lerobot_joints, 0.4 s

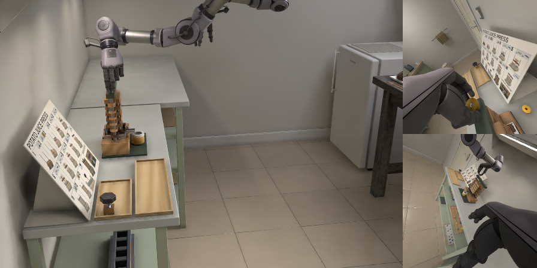R joints -16 50 129 72 -71 -40, 348 -301 329, 1 0 -100, 38 93 0, 96, tips 15 -10 124, 26 103 125, 5 104 125, -11 40 66, -27 37 59. L joints 36 2 55 -32 -107 112, 538 398 288, 0 0 -100, 48 -88 0, 29, tips 15 -21 124, 22 -66 125, 5 -64 125, -11 -40 66, -27 -38 59. Torso joints 710. Base. Camera -217 1913 757, 24 -90 -37, -97 -25 -2
{"right_j1.pos": -15.7, "right_j2.pos": 50.1, "right_j3.pos": 129.1, "right_j4.pos": 71.8, "right_j5.pos": -71.0, "right_j6.pos": -40.1, "right_grip.pos": 100, "right_thumb_x.pos": 15.1, "right_thumb_y.pos": -10.0, "right_thumb_z.pos": 123.7, "right_index_x.pos": 25.7, "right_index_y.pos": 103.3, "right_index_z.pos": 125.2, "right_middle_x.pos": 5.0, "right_middle_y.pos": 103.6, "right_middle_z.pos": 125.2, "right_ring_x.pos": -11.3, "right_ring_y.pos": 40.4, "right_ring_z.pos": 65.8, "right_little_x.pos": -27.0, "right_little_y.pos": 37.5, "right_little_z.pos": 59.5, "left_j1.pos": 36.1, "left_j2.pos": 2.5, "left_j3.pos": 54.9, "left_j4.pos": -32.0, "left_j5.pos": -106.9, "left_j6.pos": 112.0, "left_grip.pos": 30, "left_thumb_x.pos": 15.0, "left_thumb_y.pos": -21.0, "left_thumb_z.pos": 124.3, "left_index_x.pos": 22.2, "left_index_y.pos": -65.9, "left_index_z.pos": 125.2, "left_middle_x.pos": 5.0, "left_middle_y.pos": -63.8, "left_middle_z.pos": 125.5, "left_ring_x.pos": -11.3, "left_ring_y.pos": -39.9, "left_ring_z.pos": 66.3, "left_little_x.pos": -27.1, "left_little_y.pos": -37.9, "left_little_z.pos": 59.2, "t1.pos": 709.6, "forward.pos": 0.0, "left.pos": 0.0, "turn_left.pos": 0.0}

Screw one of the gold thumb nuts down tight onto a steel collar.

{"right_j1.pos": -15.6, "right_j2.pos": 49.9, "right_j3.pos": 129.2, "right_j4.pos": 71.7, "right_j5.pos": -71.2, "right_j6.pos": -40.1, "right_grip.pos": 100, "right_thumb_x.pos": 15.0, "right_thumb_y.pos": -10.0, "right_thumb_z.pos": 124.0, "right_index_x.pos": 25.9, "right_index_y.pos": 103.3, "right_index_z.pos": 125.4, "right_middle_x.pos": 5.0, "right_middle_y.pos": 103.8, "right_middle_z.pos": 125.2, "right_ring_x.pos": -11.4, "right_ring_y.pos": 40.4, "right_ring_z.pos": 65.9, "right_little_x.pos": -27.1, "right_little_y.pos": 37.8, "right_little_z.pos": 59.1, "left_j1.pos": 21.4, "left_j2.pos": 3.8, "left_j3.pos": 78.5, "left_j4.pos": -31.5, "left_j5.pos": -88.7, "left_j6.pos": 71.1, "left_grip.pos": 6, "left_thumb_x.pos": 17.5, "left_thumb_y.pos": -52.2, "left_thumb_z.pos": 115.2, "left_index_x.pos": 20.9, "left_index_y.pos": -51.6, "left_index_z.pos": 121.2, "left_middle_x.pos": 5.0, "left_middle_y.pos": -49.2, "left_middle_z.pos": 119.2, "left_ring_x.pos": -11.3, "left_ring_y.pos": -39.9, "left_ring_z.pos": 63.3, "left_little_x.pos": -27.1, "left_little_y.pos": -37.9, "left_little_z.pos": 57.2, "t1.pos": 709.6, "forward.pos": 0.0, "left.pos": 0.0, "turn_left.pos": 0.0}
